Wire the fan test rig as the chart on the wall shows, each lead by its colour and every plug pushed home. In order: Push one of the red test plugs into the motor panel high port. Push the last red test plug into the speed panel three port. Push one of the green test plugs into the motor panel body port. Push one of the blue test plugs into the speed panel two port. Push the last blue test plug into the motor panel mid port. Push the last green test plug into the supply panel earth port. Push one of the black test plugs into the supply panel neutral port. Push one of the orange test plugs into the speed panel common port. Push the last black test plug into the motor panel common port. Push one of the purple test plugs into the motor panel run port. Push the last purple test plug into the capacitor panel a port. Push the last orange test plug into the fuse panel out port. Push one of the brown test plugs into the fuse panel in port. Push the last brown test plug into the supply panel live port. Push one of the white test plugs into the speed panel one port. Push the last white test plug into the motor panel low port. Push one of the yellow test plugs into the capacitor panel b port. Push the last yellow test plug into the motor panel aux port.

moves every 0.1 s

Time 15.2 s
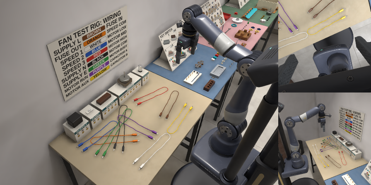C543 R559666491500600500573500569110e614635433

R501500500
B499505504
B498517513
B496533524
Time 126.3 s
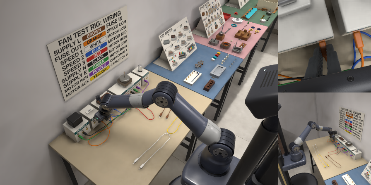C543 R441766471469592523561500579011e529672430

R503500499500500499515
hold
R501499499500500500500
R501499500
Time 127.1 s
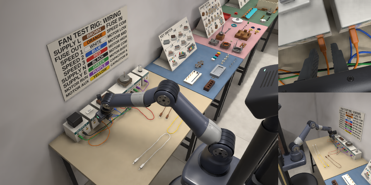C543 R444762470470592523560500580026e532668429

R547476506500478500500
R558485511500472500500
R559497513499469500500
R559501515499468499500
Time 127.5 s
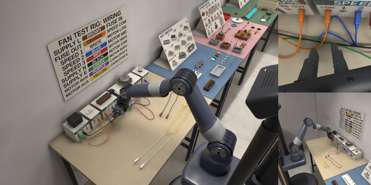C543 R467756474463592509525500597026e549654432

R558501517500467499500
R560501516500466500500
R560502516500466500500
R560501516500467500500
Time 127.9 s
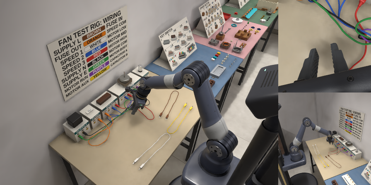C543 R492756481463592491476500597026e561650439

R559501516500467499500
R562501517501466499500
R562503516501467499500
R559508514500469499500
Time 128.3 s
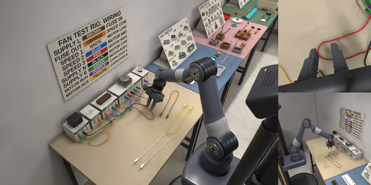C543 R518757488471593475434499575026e570650446

R553514513500470499500
R537519509500478499500
R520521504500488499500
R509514502501494499500
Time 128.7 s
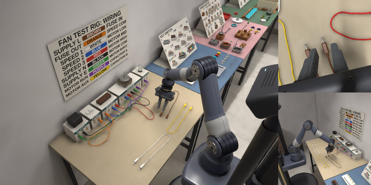C543 R535764492481592467413500550026e573654454

R502505500
R500500499
hold
hold
hold
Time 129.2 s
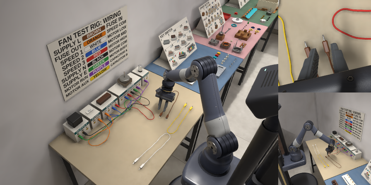C543 R535766492482593467412500548026e573655454

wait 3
R499511499
R498522498
R499524498
R501518499
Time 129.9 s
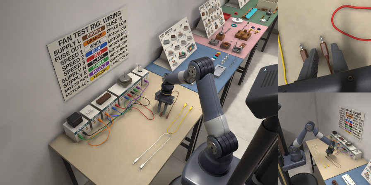C543 R534773491482593467412500548026e571658457

R501511499
hold
R501500500500499500500
hold
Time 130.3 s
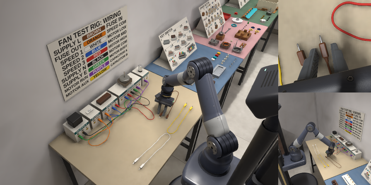C543 R534776491482593467412500548026e570659459

hold
R500499499500500500474
hold
hold
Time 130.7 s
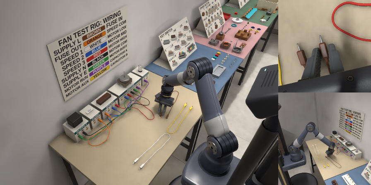C543 R534776491482593467412500547017e570659459

hold
hold
hold
R500498500
R499487500
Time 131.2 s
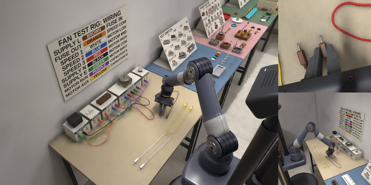C543 R534775491482593467412500547011e570659459

R497475499
R493470498
R490473497
R494484497
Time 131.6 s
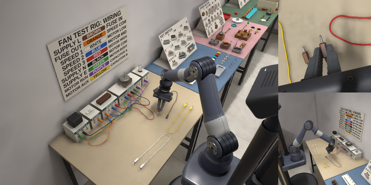C543 R531764491482593467412500547011e571655453

hold
R500499500
hold
R498500499500502500500
